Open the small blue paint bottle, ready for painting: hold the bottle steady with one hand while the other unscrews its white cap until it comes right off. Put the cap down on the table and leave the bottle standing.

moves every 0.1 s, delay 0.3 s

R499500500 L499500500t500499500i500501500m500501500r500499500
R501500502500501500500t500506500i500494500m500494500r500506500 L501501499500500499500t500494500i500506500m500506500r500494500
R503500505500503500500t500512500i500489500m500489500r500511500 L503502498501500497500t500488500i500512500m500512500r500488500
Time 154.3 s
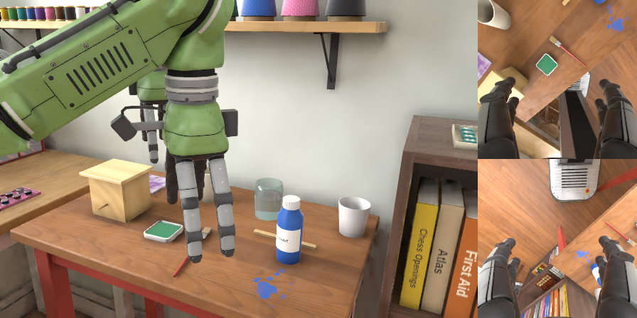C520 R490561360500600500468500595126t518426647i518574647m482574647r482426647e425526328 L462561438500600500532500405126t518574647i518426647m482426647r482574647e392525422

R506500510500506500500t500511500i500489500m500489500r500511500 L507506495502500493500t500489500i500511500m500511500r500489500
R510500517500510500500t500509499i500490499m500490499r500510499 L511511493503501489500t500496501i500507502m500507502r500493502
R515501525500515500500t500506500i500489500m500489500r500511500 L517516490505501485500t500485503i500524503m500524503r500476503
R520502532500519499500t500505500i500489500m500489500r500511500 L522520487506501481500t500501499i500501499m500501499r500499499
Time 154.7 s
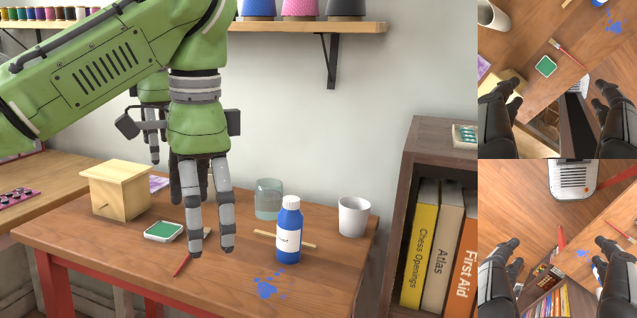C520 R491561362500600500471500596114t518435647i518565647m482565647r482435647e426526328 L463562437503600501533500405114t518565647i518435647m482435647r482565647e392527422

R524502538501522499500t500506500i500488500m500488500r500512500e516503511 L527524486506501477500t500502498i500497498m500497498r500503498e476530502
R526503543501524499500t500507500i500489500m500489500r500511500 L530527485507501474500t500501499i500500499m500500499r500500499
R527503545501525500500t500508500i500489500m500489500r500511500 L530528483507501473500t500501500i500495499m500495499r500505499
R527502545501526499500t500508500i500488500m500488500r500512500 L531528483507501472500
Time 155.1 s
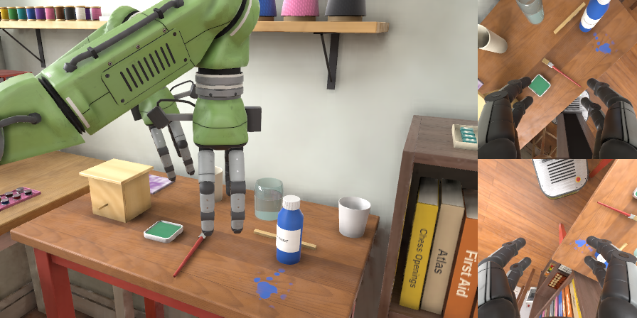C520 R498562374500600499495501600093t518443647i518552647m482552647r482448647e436527334 L473569433527596510531501405094t518558648i518447649m482447649r482553649e388543422

R527504544501526499500t500508500i500488500m500488500r500512500e533501531 L531529484507501471500t500502499e482505508
R528505544501526499500t500509500i500490500m500490500r500510500 L531530485507501471500
R527506543501526498500t500509500i500495500m500495500r500505500e530498531 L530530487508501472500e492502508
R526507542502525498500t500511500i500497500m500497500r500503500 L530531488508502472500
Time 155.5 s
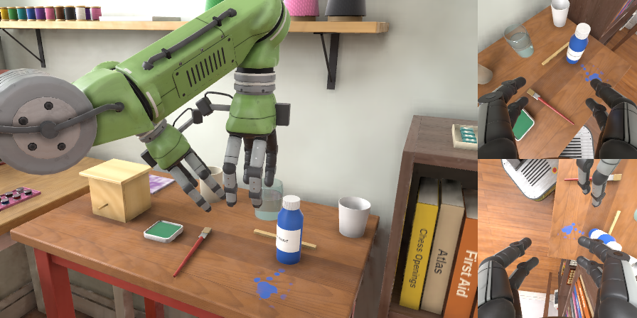C520 R510564393499600499533501594069t518453647i518539647m482539647r482461647e451527347 L488581427561576520531500405103t518560647i518441647m482441647r482559647e377551425

R523509538502523498500t500504500i500493499m500493499r500507499 L528529489507502474500
R521511533502521498500t500514497i500477493m500477493r500523493 L525527491507502478500
R516511526502517499500t500504500i500501500m500501500r500499500 L520523493506502482500
R512512519502513499500i500506501m500506501r500494501 L516519496505502486500
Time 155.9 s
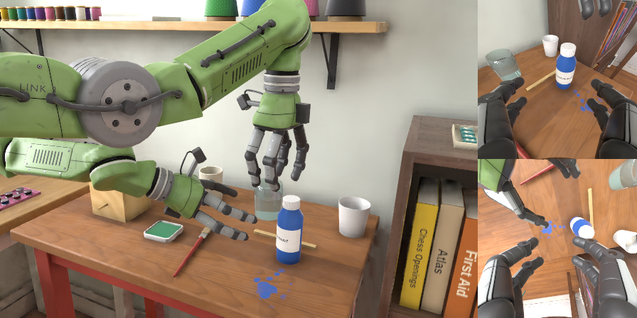C520 R521567412499600499566502575050t518465647i518531647m482531647r482469647e465524362 L503593422586543527530499405105t518560646i518440647m482440647r482560647e376553429

R507510511501510499500i500512503m500512503r500488503 L511513499503502490500
R503508505501506498500 L506507500502501493500
R500505501501503499500 L502503500
hold
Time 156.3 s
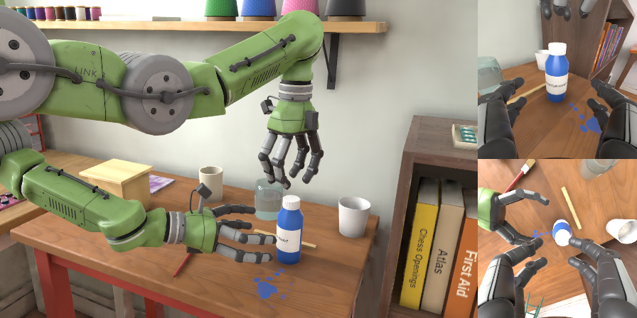C520 R528573423499600499582502558041t518470647i518527646m482527646r482473646e472523371 L513602420594519527527500404105t518560646i518440647m482440647r482560647e386558426

hold
hold
hold
hold
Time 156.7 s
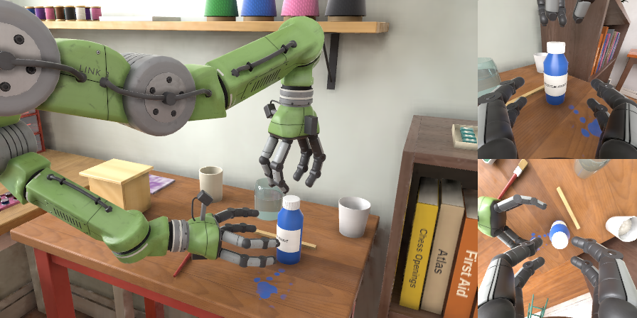C520 R528574424499600499584501554044t518470647i518530647m482530647r482470647e473524372 L514603420595514527527500404105t518560646i518440647m482440647r482560647e389559425

hold
R498499498 L499499499
hold
R499499499
hold
R500500500t500504500i500497500m500497500r500503500 L501500500t500495500i500502500m500502500r500498500
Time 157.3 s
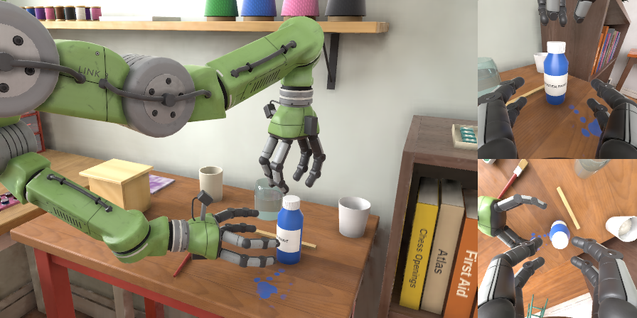C520 R528574424500600500584501554044t518470647i518530647m482530647r482470647e473524372 L514603420595514527527500404105t518560646i518440647m482440647r482560647e389559425

R500504500t500504499i500495499m500495499r500505499 L505500502t500489500i500508500m500508500r500492500
R500508501t500512497i500483496m500483496r500517496 L511501504500500499500t500487500i500511500m500511500r500489500
R500513501501500499500t500502500i500497500m500497500r500503500 L519502506i500511500m500511500r500489500
R500517501t500508498i500489497m500489497r500511497 L525502508i500511500m500511500r500489500
R499517500t500496502i500506502m500506502r500494502 L524502507t500498500i500511500m500511500r500489500
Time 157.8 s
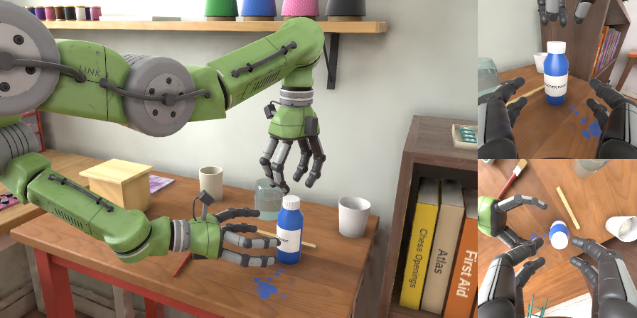C520 R528575424500600500584501554039t518473647i518528646m482528646r482472646e473524372 L515603421595514527527500404097t518555646i518442647m482442647r482558647e390559425

R499513500t500497501 L519502505t500496500i500512500m500512500r500488500
R499508499i500507502m500507502r500493502 L513501503t500494500i500512500m500512500r500488500
R499504499 L507500502t500492500i500512500m500512500r500488500
Lt500490500i500512500m500512500r500488500
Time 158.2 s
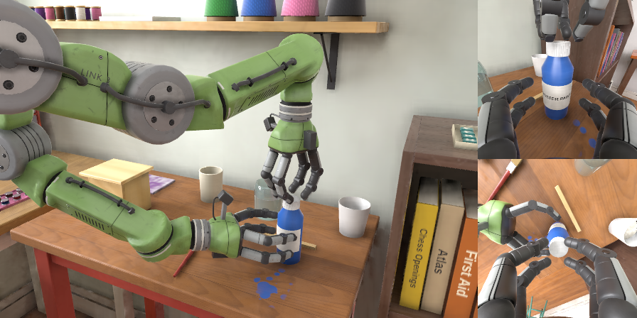C520 R529582425500600500584500554022t518480645i518518644m482518644r482482644e473527372 L524604424595513527527500404075t518547646i518456647m482456647r482544647e398559422

Lt500488500i500512500m500512500r500488500
Lt500488500i500500499m500500499r500500499
L500500499t500488500
Lt500495498i500514496m500514496r500487496
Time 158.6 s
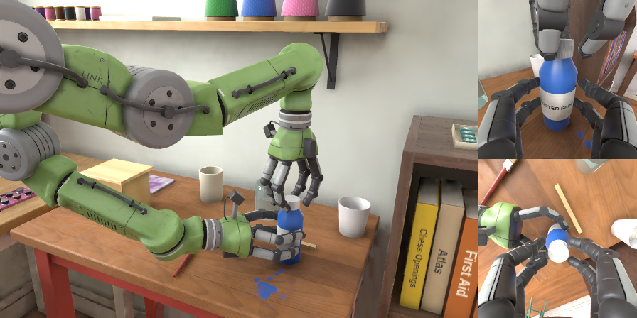C520 R529585425500600500584500554034t518475646i518525646m482525646r482475646e472528372 L528605425595513527527500404053t518538646i518469647m482468647r482532647e402559421

Lt500488496i500531491m500531491r500473492
Lt500479492i500543483m500543483r500463486
Lt500476491r500461484
Li500538484m500538484r500460484
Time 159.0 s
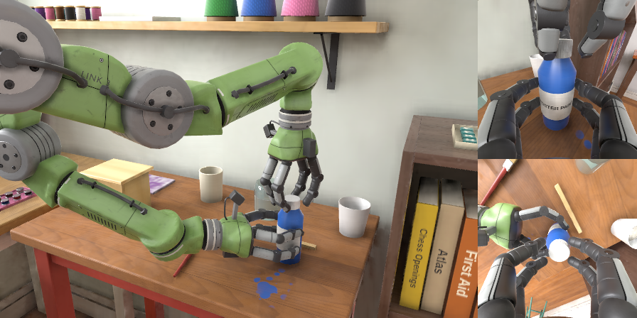C520 R529585425500600500584499554034t518475646i518525646m482525646r482475646e472528372 L529605425595513527527500404046t518529647i518468647m482467647r482532647e402559421

hold
hold
Lt500476492
hold
hold
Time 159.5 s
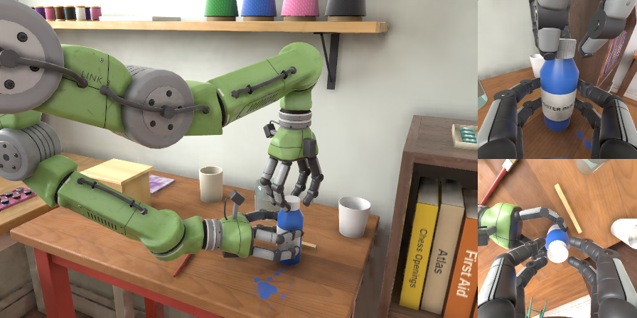C520 R529585425500600500584499554034t518475646i518525646m482525646r482475646e472528372 L529605425595514527527500404042t519531646i518473646m482472646r482531646e402559421

R500500500t500503500i500497500m500497500r500503500
R501500500t500509500i500492500m500492500r500508500
R500499499499500500500t500512500i500489500m500489500r500511500
Rt500510500i500489500m500489500r500511500
R499499499500500500500t500504498i500493498m500493498r500507498
Rt500507496i500489495m500488495r500512495
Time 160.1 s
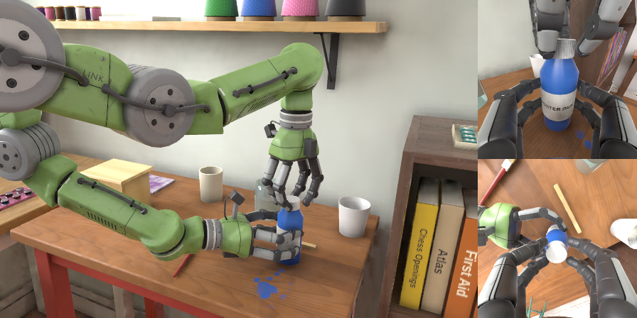C520 R529585425500600500584500554024t518481647i518521646m482521646r482479646e473527372 L529605425595514527527500404042t519531646i518473646m482472646r482531646e402559421

Rt500513493i500482491m500482491r500519490
Rt500510496i500487495m500487494r500514494
Ri500489495
hold
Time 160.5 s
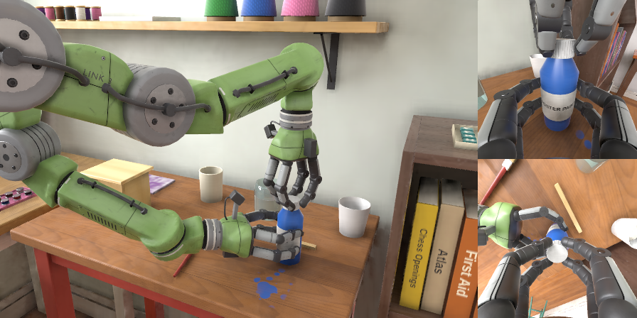C520 R529585425500600500584500554012t519486646i518514646m482514646r482485646e473527372 L529605425595514527527500404042t519531646i518473646m482472646r482531646e402559421

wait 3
R499497500
hold
hold
R499497499500496500500
R499497499500490500500
R499497499500478500500t499510495i500487494m500485493r500516493
R500497500500464500500t499511495i500484493m500483492r500518492
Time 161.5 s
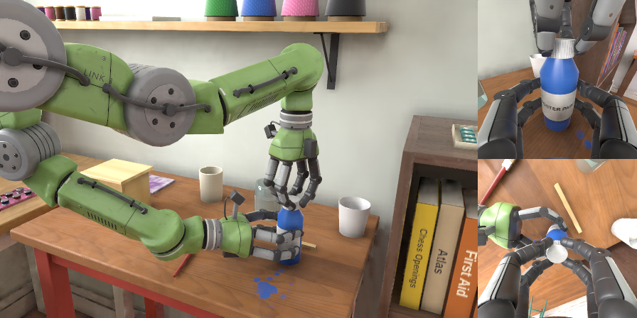C520 R529585425500600500584500555009t519487645i518513645m482513645r482486645e473527372 L529605425595514527527500404042t519531646i518473646m482472646r482531646e402559421

R500497500500455500500t499512494i500481491m500483491r500520490
R499497499500450500500t498511495m500485493
R499497499500447500500
R499497499500446500500
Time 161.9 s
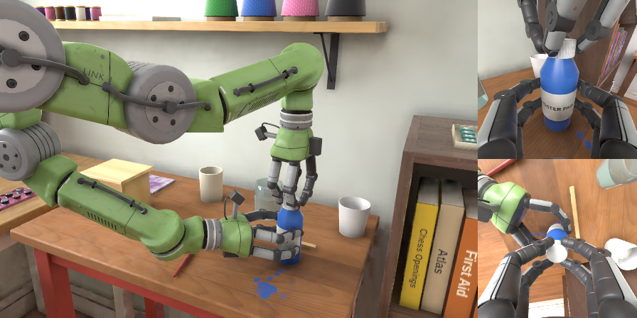C520 R529585425500600499555500583008t520489645i518513645m482510644r482486645e473526372 L529605425595513527528500404042t519531646i518473646m482472646r482531646e402559421

R499496500500446500500
R499497500500447500500e501491501
R499497499500447500500i501481491m501484492r501518491 Le501500500
R499497499500447500500e502491501
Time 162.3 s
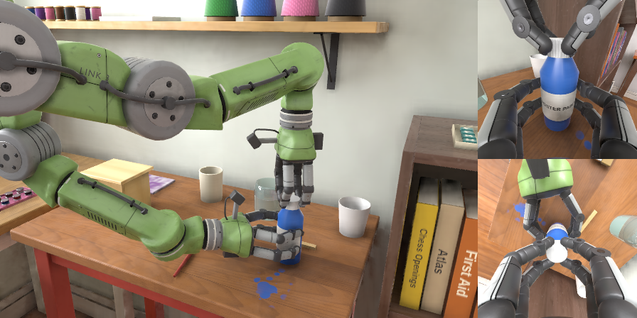C520 R529585425500600500479500598008t520489645i518513645m482511645r482488645e473525372 L529605425595513527527500404042t519531646i518473646m482472646r482531646e402559421

R499497499500447500500 Le500502500
R499496500500447500500
R499498499500447500500
R500496500500447500500e502489501
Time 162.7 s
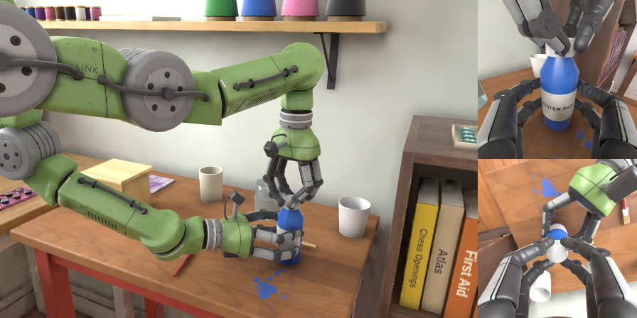C520 R529585425500600500415500553008t520489645i518513645m482511645r482488645e473522372 L529604425595513527527500404042t519531646i518473646m482472646r482531646e403559421

R499497499500447500500e501488501 Le501500500
R499496499500447500500i501481491m501484492r501518492
R499497499500447500500
R500496500500447500500i501481491m501484492r501518492
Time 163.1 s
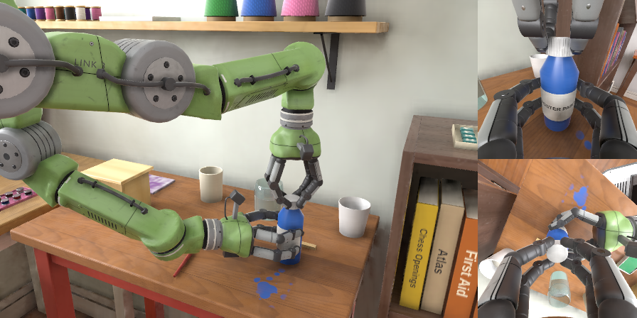C520 R529585425500600500403500476008t520489645i518513645m482511645r482488645e473519372 L529605425595514527527500404042t519531646i518473646m482472646r482531646e403559421

R499497500500447500500i501481491m501484492r501518492
R499497500501447500500i501481491m501484492r501518492
R499497499501447500500i501481491m501484492r501518492e500498500
R499497499500447499500i502481491m502484492r502518492
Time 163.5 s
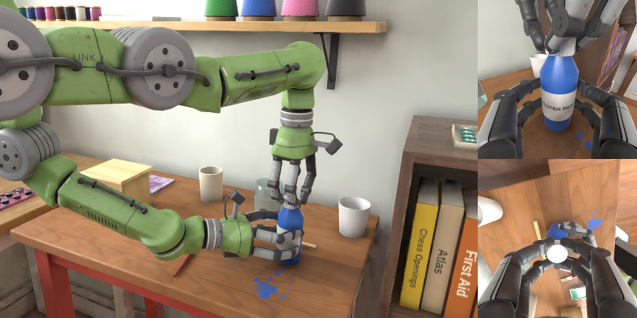C520 R529584425500600499450499413008t520489645i518513645m482511645r482488645e473516372 L529605425595514527527500404042t519531646i518473646m482472646r482531646e402559421

R499497499500447500500i502481491m502483492r502518492e501500501
R499496500500447500500i502481491m502483492r502518492
R500497500500447500500i502481491m502484492r502518491e501498501
R499497500500447500500i502481491m502483492r502518491e501499501
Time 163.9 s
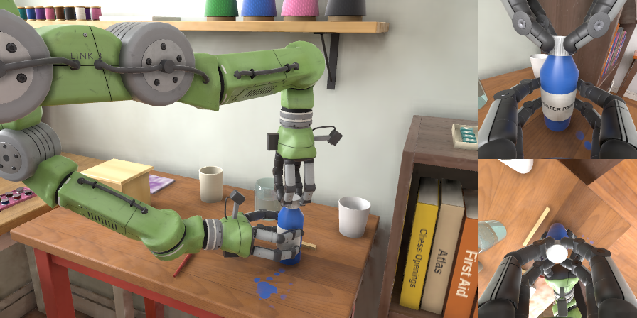C520 R529584425500600500527500404008t520489645i518513645m482511645r482488645e473514372 L529605425595514527527499404042t519530646i518473646m482472646r482531646e402559421

R499497499500453500500i502481491m502483492r502518491 Li500537484m500537485r500460483
R499500498500463500500i502481491m502483492r502518492
R499499499500477500500i502481491m502483492r502518492
R499496499500490500500i502481491m502483492r502518492
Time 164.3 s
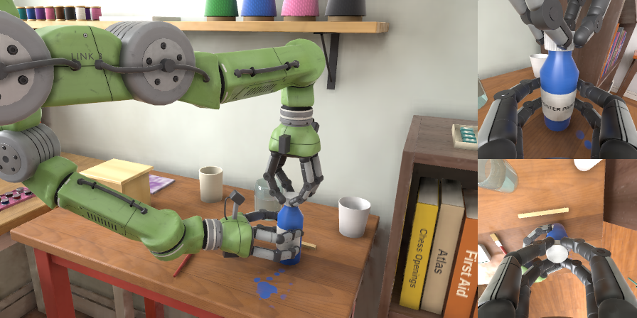C520 R529584425500600500583500444008t520489645i518512645m482511645r482488645e473514372 L529605425595514527527500404042t519531646i518473646m482472646r482531646e402560421

R499494499i502481491m502483492r502518491
R498494499i502481491m502483492r502518491
R499494499i502481491m502483492r502518491
R499494499i502481491m502483492r502518492
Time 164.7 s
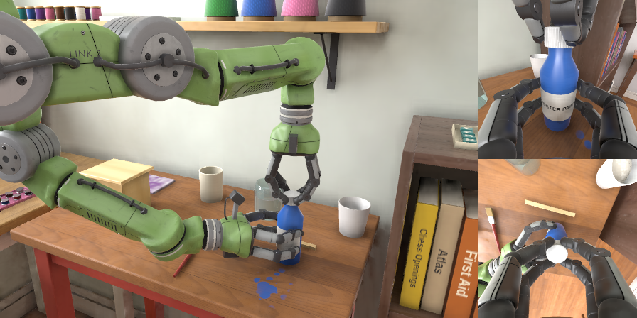C520 R529582425501600500598499480008t520489645i518512645m482511645r482488645e473513372 L529605425595514527527500404042t519530646i518473646m482472646r482531646e402560421

R499494499i502481491m502483492r502518492
R498494499t498511495i502481491m502483492r502518492
R499494499i502481491m502483492r502518492
R499495499i502481491m502483492r502518491
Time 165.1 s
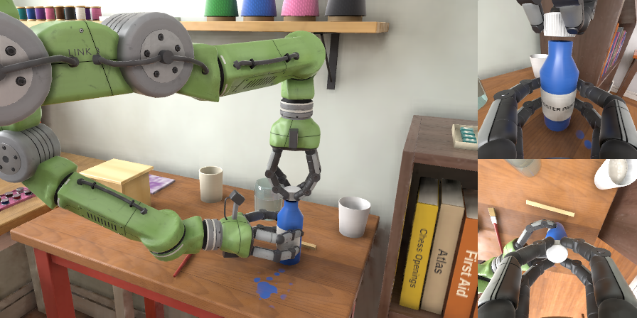C520 R529580425501600500598499479008t520489645i518512645m482511645r482488645e473512372 L529605425595514527527500404042t519530646i518473646m482472646r482531646e402560421

Ri502481491m502483492r502518491
Ri503481491m503483492r503518492
Ri503481491m503483492r503518492
Ri503481491m503483492r503518492
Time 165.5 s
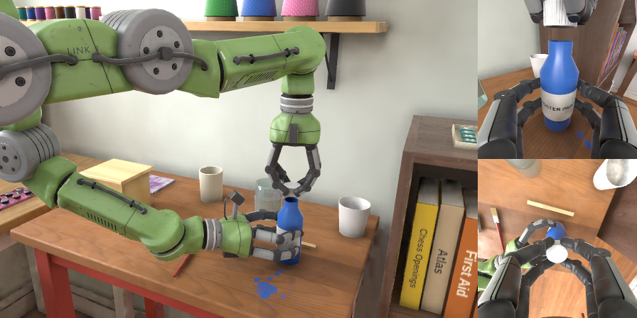C520 R529578425501600500598499479008t519489645i518512645m482511645r482488645e473511372 L529605425595514527527500404042t519530646i518473646m482472646r482531646e402560421

Ri503481491m503483492r503518492
R499500499i503481491m503483492r503518492
Ri503481491m503483492r503518492
R499500499i503481491m503483492r503518491
Ri503481491m503483492r503518491
Ri503481491m503483492r503518492
Ri503481491m503483492r503518492
R499499497i503481491m503483492r503518492 Lt500484495i501525492m501525492r501472491
R499498492i503481491m503483492r503518492 L499499499t500496499i500506499m500506499r500493499
R500496483i503481491m503483492r503518492 Lt500501500i500499500m500499500r500501500
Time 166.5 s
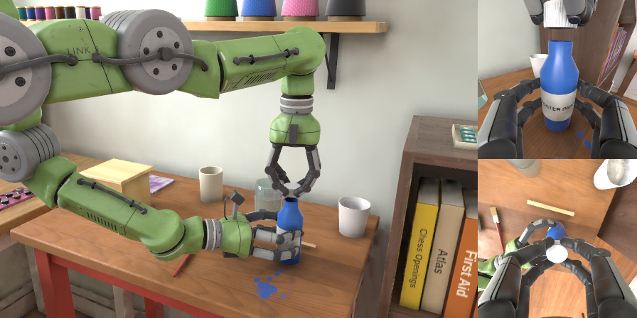C520 R529578425500600500598499479008t519489645i518512645m482511645r482488645e473511372 L529605425595514527527500404042t519530646i518473646m482472646r482531646e402560421

R501494468i503481491m503483492r503518492 Lt500501500i500499500m500499500r500501500
R501496456t497511495i503481491m503483492r503518491 Lt500501500i500499500m500499500r500501500
R501502449500500501500i503481491m503483492r503518491 Lt500502500i500498500m500498500r500501500
R501512448i503481491m503483492r503518492e490503472 Lt500507500i500491500m500492500r500506500
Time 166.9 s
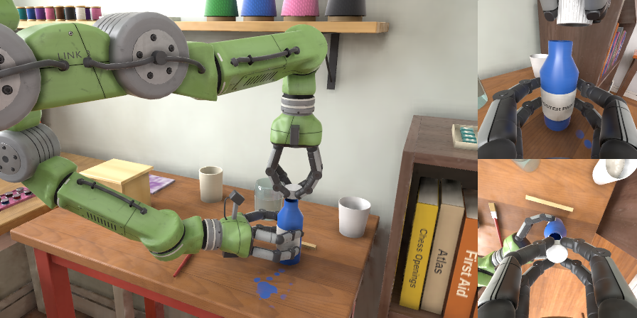C520 R529577420501600500598499479008t519489645i518512645m482511645r482488645e472512369 L528605425595514527527500404046t519532646i518470647m482470647r482533646e402560421

R501525454i503481491m503483492r503517492e492504477 Lt500513500i500483499m500485499r500512500
R500536464i503482491m503483492r503517492e495510483 Lt500514500i500484499m500485499r500514500
R500543476i503482491m503483492r503517492e498515490 Lt500508500i500489500m500490500r500509500
R500543485i503482491m503483492r503518492 Li500496500
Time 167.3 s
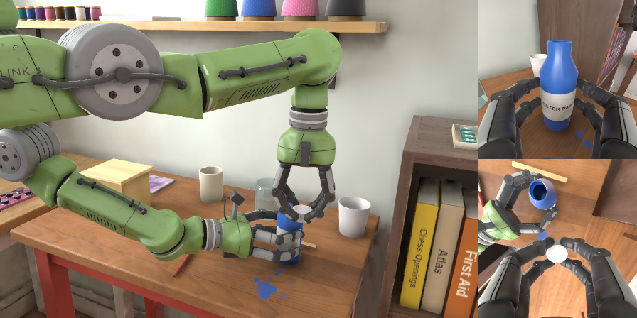C520 R531580399500600501598500479008t519488645i518512645m482511645r482488645e467515356 L529604425595513527527500404056t519537646i518465647m482465647r482536646e402559421

R499539492i503482491m503483491r503518491
R499534496i503482491m504483491r504517491 Lr500501500
R499530498i504482491m504483491r504517491
R499525499i504482492m504483492r504517492
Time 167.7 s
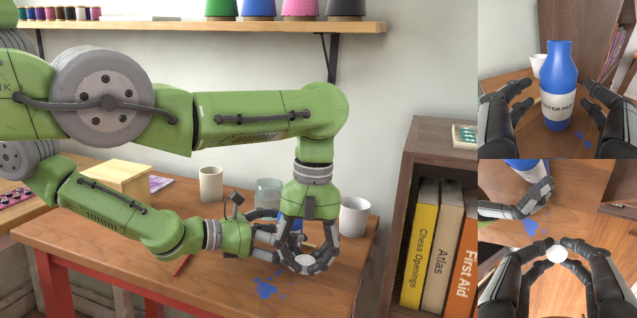C520 R531599389499600500598501479008t519488645i518512645m482511645r482488645e465521351 L529605425595514527527500404080t519548646i518452647m482452647r482547647e402559421

R499519500i504482491m504483492r504517492
R499514500i504482491m504483492r504517492
R499509500i504482491m504483492r504517492e500508500
R499505500i504482491m504483492r504517492e499508499
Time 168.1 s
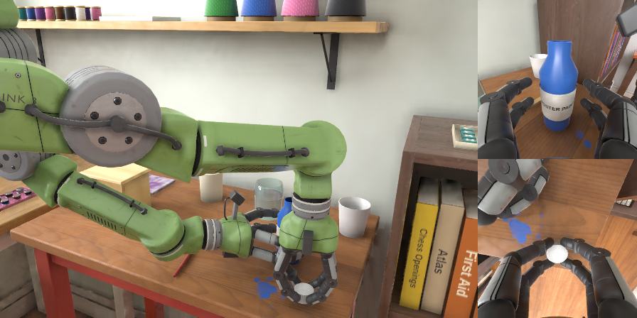C520 R531612388499600500598501479008t519488645i518512645m482512645r482488645e467526352 L529605425595514527527500404079t519548646i518452646m482452647r482548647e402559421

Ri504482491m504483492r504517492e500504499
R498500499i504482491m504483492r504517492
Ri504482491m504483492r504517492
Ri504482491m504483492r504517492
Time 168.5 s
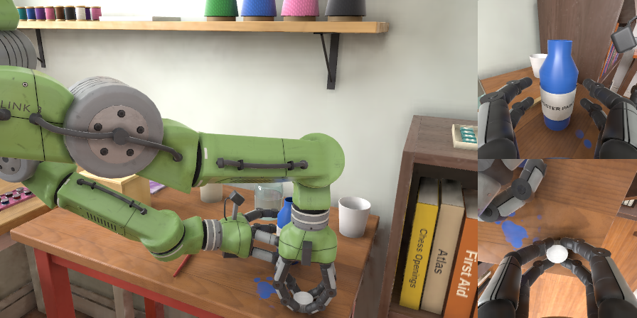C520 R531615388500600500598500479008t519488645i518512645m482512645r482488645e467529352 L528605425595514527527500404079t519548646i518452646m482452647r482548647e402560421

Rt500491500i500504499m500504499r500496499
Rt500487502m500505500
R499500500t500485503m500507501r500496499
Rt500483503i500504499m500509503r500496499
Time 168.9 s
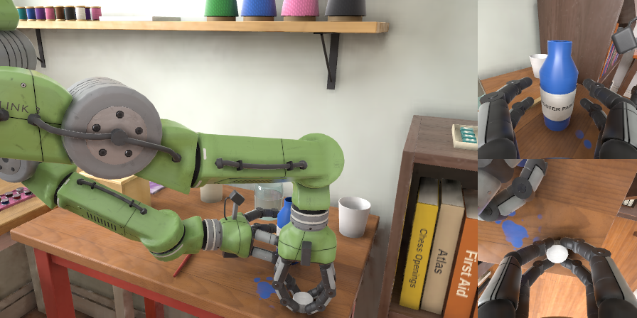C520 R531615388500600500598500479008t519488645i518512645m482512645r482488645e467529352 L529605425595514527527500404079t519548646i518452646m482452647r482548647e402560421

Rt500485502i500504499m500510503r500496499
Rt500486501i500505500r500495500
Rt500488499i500507501m500506500r500493501
Rt500491498i500508501m500505499r500493501
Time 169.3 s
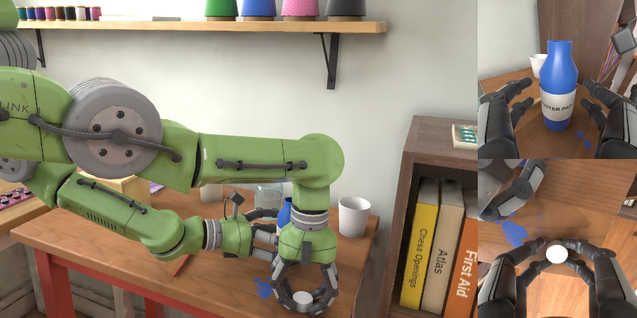C520 R531615388500600500598500479030t519470648i518517643m482520646r482483643e467529352 L529605425595514527527500404079t519548646i518452646m482452647r482548647e402560421

Rt500493497i500506501m500505499
Rt500494498m500505499
Rt500497500m500507500
Ri500500502m500509501r500499502
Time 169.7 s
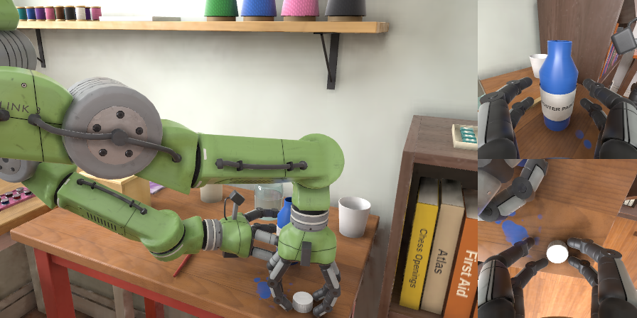C520 R531616388500600500598500479052t519456647i518525644m482527646r482476644e467529352 L529605425595514527527500404079t519548646i518452646m482452647r482548647e402560421

Rt500499501m500510501r500500502
R499498500t500506501i500511502m500504501r500488503 L498499500t500504500i500496500m500496500r500504500
R499495500m500502500r500489501 L496499499t500510500i500490500m500491500r500509500
R499488500 L491498497i500490500m500490500r500510500
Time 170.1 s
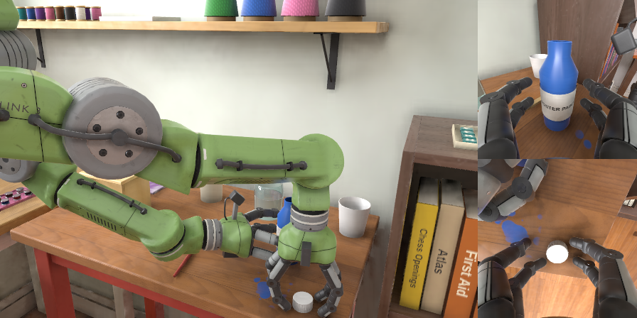C520 R531615388500600500598500479059t519452646i518527645m482535646r482473645e467529352 L529605425595514527527500404079t519548646i518452646m482452647r482548647e402560421

R499479499t500505500 L485496496
R500470499t500502500i500498500m500496500r500502500 L478494495m500497500r500503500
R499461500i500501500m500500499r500499500 L471491493
R499456500t500502500m500501500 L469489492
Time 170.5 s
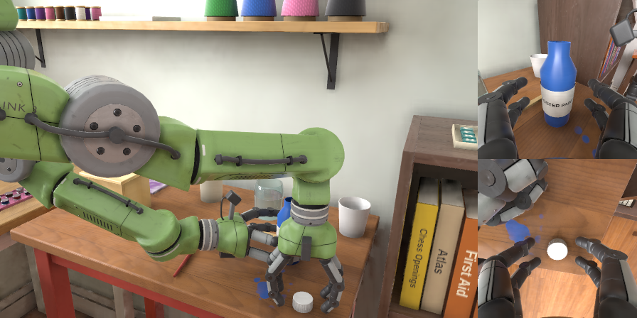C520 R531612388500600500598500479063t519458647i518537647m482538647r482463647e466529351 L526604424595514527527500404097t519557646i518443647m482444647r482556647e400560422

R499457500m500502500e501471500 L472487492e486499506
R499464500e503465501 L477488494e480495509
R500475500e503473502 L484491496e489498505
R500486500e503486501 L491494498
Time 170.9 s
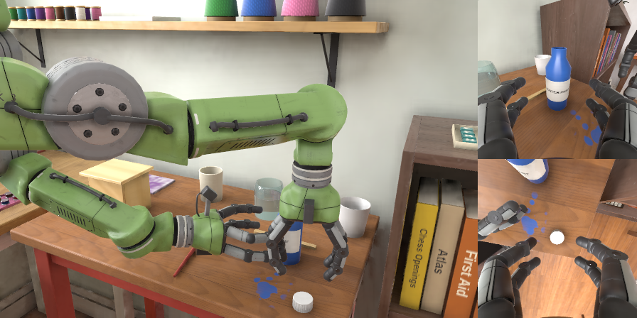C520 R531595388501600500598499479060t519461647i518537647m482538646r482463646e464524350 L514600421595514527527500404099t519557646i518442647m482442647r482558647e389559425

R500493500e502493501 L496496498e498498501
Le499502501
hold
hold
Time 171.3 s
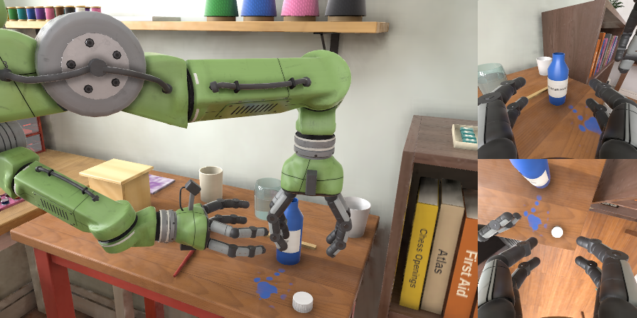C520 R531586388500600500598500479060t519462647i518538647m482538646r482462646e464513350 L508597420595514527527500404099t519557646i518442647m482442647r482558647e383558428

hold
hold
hold
hold
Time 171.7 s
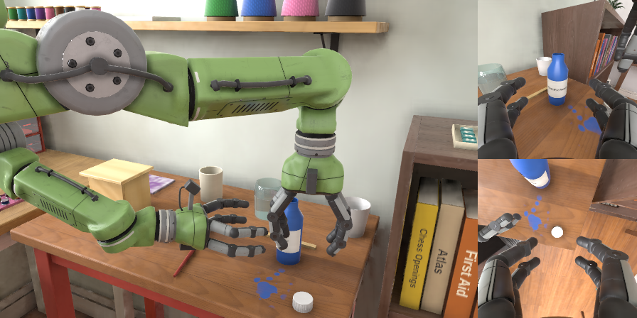C520 R531585388500600500598500479060t519462647i518538647m482538646r482462646e465512350 L508597419595514527527500404099t519557646i518442647m482442647r482558647e382558428

hold
R499499499
hold
hold
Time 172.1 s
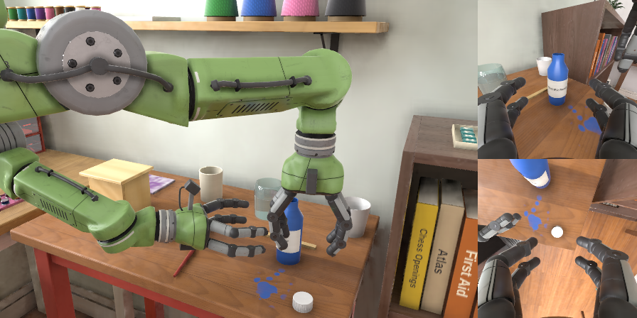C520 R531586388500600500598500479060t519462647i518538647m482538646r482462646e465512350 L508597419595514527527500404099t519557646i518442647m482442647r482558647e382558428

hold
hold
hold
hold
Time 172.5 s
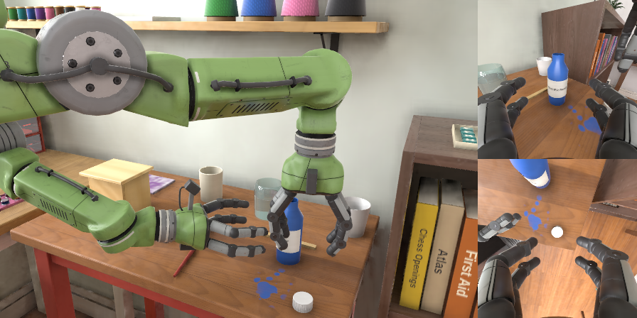C520 R531586388500600500598500479060t519462647i518538647m482538646r482462646e465512350 L508597419595514527527500404099t519557646i518442647m482442647r482558647e382558428

done
